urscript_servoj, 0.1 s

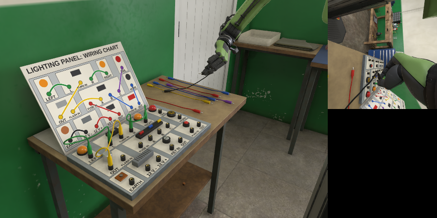R joints -56 81 79 58 -17, 300 -452 985, 72 16 -68, -15 99 8, 1, tips 15 36 125, 16 59 126, 7 45 63, -10 43 56. Torso joints 865. Camera 470 531 1332, 0 -88 -47, -100 -1 1
servoj([-0.9693, 1.4133, 1.3852, 1.0083, -0.3025])
rq_move(253)
set_thumb([0.015, 0.036, 0.125])
set_index([0.016, 0.059, 0.126])
set_middle([0.007, 0.045, 0.063])
set_ring([-0.010, 0.043, 0.056])
set_torso([0.865])

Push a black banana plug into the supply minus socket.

servoj([-0.9699, 1.4129, 1.3858, 1.0061, -0.3033])
rq_move(255)
set_thumb([0.016, 0.050, 0.120])
set_index([0.018, 0.045, 0.121])
set_ring([-0.010, 0.042, 0.056])
set_torso([0.892])
